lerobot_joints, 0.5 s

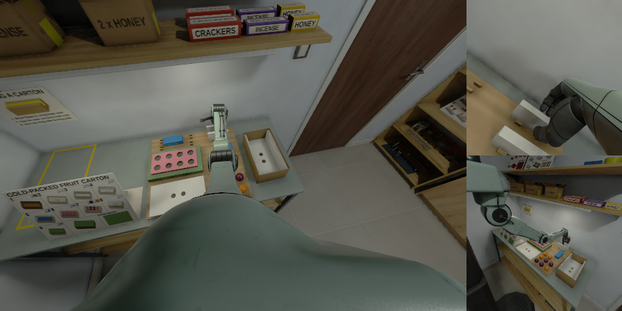R joints 6 45 44 5 -52 -9, 855 -48 87, 0 0 -100, 100 2 0, 35, tips 20 29 149, 27 84 150, 5 83 150, -16 84 145. Torso joints 684. Base. Head -12 57. Camera 99 -14 871, 53 -11 -84, -20 -98 0
{"j1.pos": 6.0, "j2.pos": 45.0, "j3.pos": 44.2, "j4.pos": 5.0, "j5.pos": -52.4, "j6.pos": -8.6, "grip.pos": 31, "thumb_x.pos": 19.6, "thumb_y.pos": 28.7, "thumb_z.pos": 148.6, "index_x.pos": 26.9, "index_y.pos": 83.6, "index_z.pos": 149.8, "middle_x.pos": 5.3, "middle_y.pos": 82.8, "middle_z.pos": 150.1, "ring_x.pos": -16.2, "ring_y.pos": 83.7, "ring_z.pos": 145.5, "t1.pos": 684.2, "forward.pos": 0.0, "left.pos": 0.0, "turn_left.pos": 0.0, "pan.pos": -11.6, "tilt.pos": 57.3}

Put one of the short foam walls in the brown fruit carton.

{"j1.pos": 6.0, "j2.pos": 45.0, "j3.pos": 44.2, "j4.pos": 5.0, "j5.pos": -52.4, "j6.pos": -8.6, "grip.pos": 11, "thumb_x.pos": 19.7, "thumb_y.pos": 40.8, "thumb_z.pos": 148.7, "index_x.pos": 26.9, "index_y.pos": 70.4, "index_z.pos": 149.9, "middle_x.pos": 5.3, "middle_y.pos": 70.9, "middle_z.pos": 150.2, "ring_x.pos": -16.2, "ring_y.pos": 71.4, "ring_z.pos": 145.5, "t1.pos": 684.2, "forward.pos": 0.2, "left.pos": 0.0, "turn_left.pos": 0.0, "pan.pos": -11.7, "tilt.pos": 57.2}
